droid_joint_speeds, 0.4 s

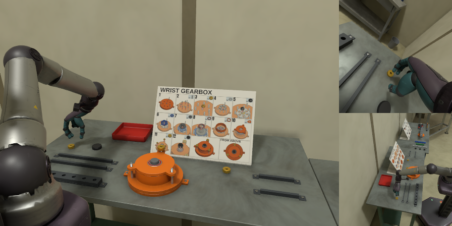R joints -37 60 -37 71 -104 -71 67, 587 276 71, 0 -1 -100, -5 100 -1, 37, tips 15 21 124, 24 73 125, 7 73 125, -10 40 66, -22 39 60. Torso joints 717. Base. Camera -298 -445 586, 89 29 -36, 30 -95 -1

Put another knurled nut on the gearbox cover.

[0.01, 0.13, 0.05, -0.17, 0.00, -0.02, -0.02, 0.61, 0.000, 0.000, 0.000, 0.000, 0.000, 0.000, 0.000, 0.000, 0.000, 0.000, 0.000, 0.000, 0.000, 0.000, 0.000, 0.000, 0.000, 0.000, 0.000]
